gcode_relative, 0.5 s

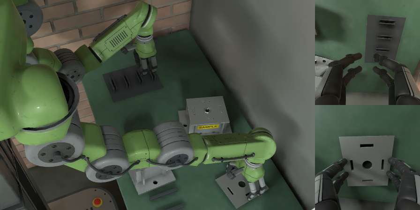R 616 -253 24, -1 0 -100, -13 99 0, 95, tips 19 -55 147, 18 56 147, -18 56 147, -18 -57 147. L 465 267 145, -1 0 -100, -1 100 0, 26, tips 18 21 146, 18 -21 147, -18 -21 147, -18 21 146. Base. Camera 109 -658 1223, 24 55 -80, 92 -40 1

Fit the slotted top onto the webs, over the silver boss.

T1 G91 G1 X-19.8 Y13.9 Z86.9 A0.0 B-0.2 C5.9 S80.9
T2 G91 G1 X-0.6 Y-0.3 Z0.4
